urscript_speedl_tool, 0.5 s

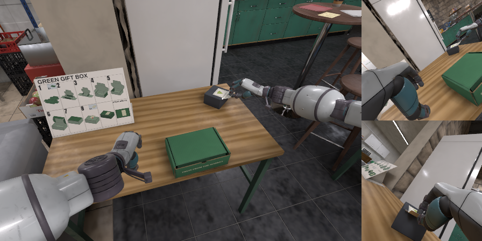R 289 625 893, -56 71 42, -57 -70 42, 0, tips 21 49 152, 30 65 153, 6 67 153. L -169 548 408, -1 94 34, 4 34 -94, 57, tips 21 -19 153, 30 -97 155, 6 -97 154. Base. Camera 1505, -1 68 73, 100 1 0

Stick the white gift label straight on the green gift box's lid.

speedl(in_tool([0.023, 0.032, -0.173, -0.02, -0.02, 0.02]), a=5) # right
rq_move(255) # right
set_thumb([0.000, 0.000, 0.000]) # right
set_index([0.000, 0.000, 0.000]) # right
set_middle([0.000, 0.000, 0.000]) # right
speedl(in_tool([0.000, 0.000, 0.000, 0.00, 0.00, 0.00]), a=5) # left
rq_move(131) # left
set_thumb([0.000, 0.000, 0.000]) # left
set_index([0.000, 0.000, 0.000]) # left
set_middle([0.000, 0.000, 0.000]) # left
set_base([0.000, 0.000, 0.000])
